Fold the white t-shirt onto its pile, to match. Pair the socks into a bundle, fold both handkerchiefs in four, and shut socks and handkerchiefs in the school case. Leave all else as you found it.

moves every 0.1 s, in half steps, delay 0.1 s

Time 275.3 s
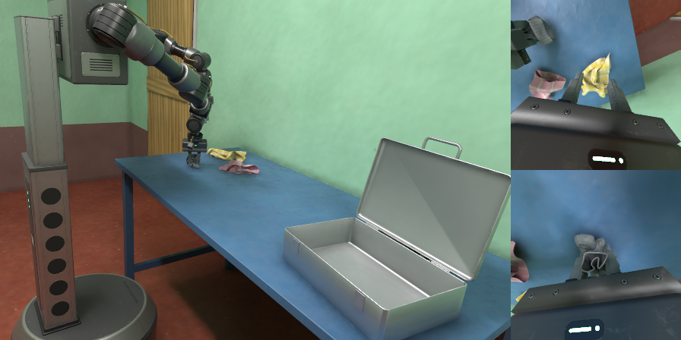C517 R436634688496598520401500483025e445536621 L443588731511599508508491599045e380496733

hold
R500500500500500500497
hold
R500500500500500500497
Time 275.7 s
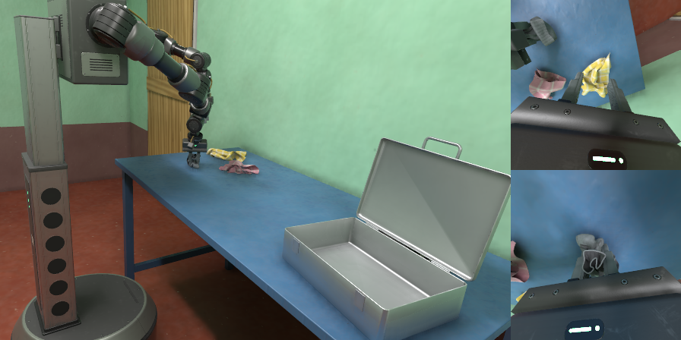C517 R436634688496598520401500483021e444536621 L443588731511599508508491599045e380496733

hold
R499500498500500500497
hold
R500500500500500500497
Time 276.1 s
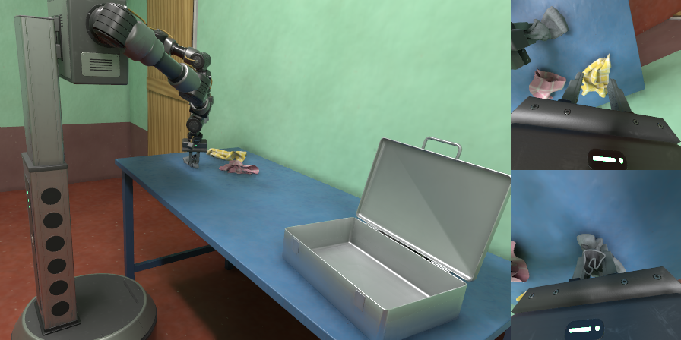C517 R436634688497598520401500483018e445536621 L443588731511599508508491599045e380496733

hold
R498500501500500500497
hold
R499500498500500500497
hold
R500500500500500500497
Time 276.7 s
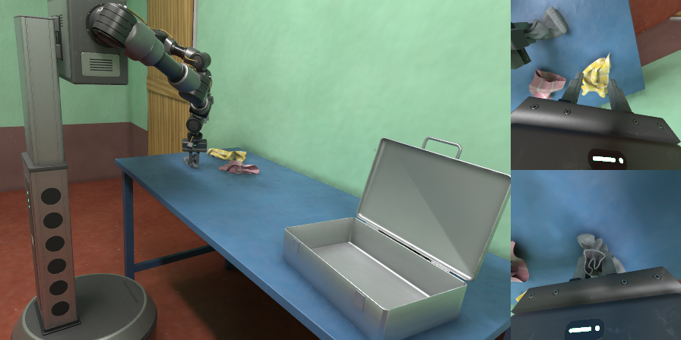C517 R436634688497598520401500483017e445536621 L443588731511599508508491599045e380496733

R500500500
R500500500500500500497
hold
hold
R500500500500500500497
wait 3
R499480498e516484499
R499460498
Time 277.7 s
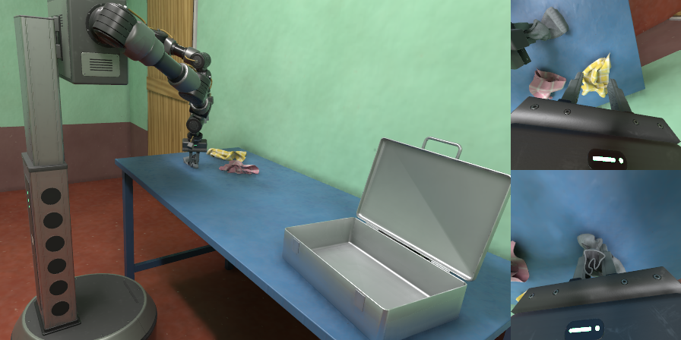C517 R436634688497598520401500483017e445536621 L443588731511599508508491599045e380496733

R502452499500500500497
R499452498
R501452497
R499456496
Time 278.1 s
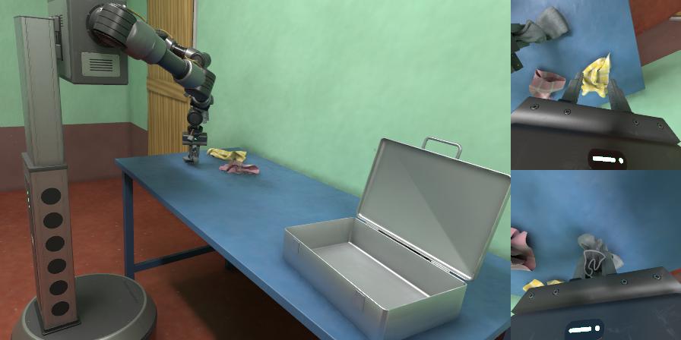C517 R436623688497598520401500484017e452530619 L443588731511599508508491599045e380496733

R501458496
R501458496498498501500
R501458496497498499500
R501462496
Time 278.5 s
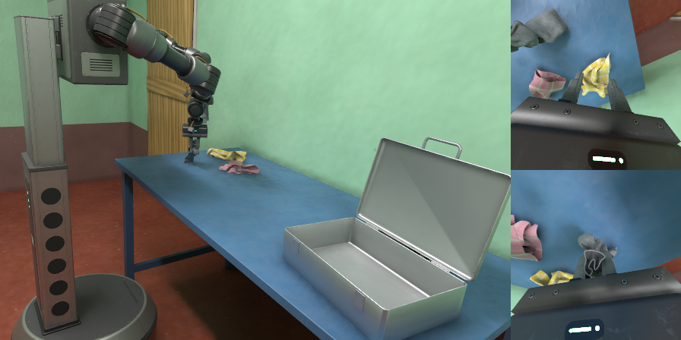C517 R436615687497598520401500483017e455526618 L443588731511599508508491599045e380496733

R500464494
R503464489
R504464482497498499500
R508464479e522474491
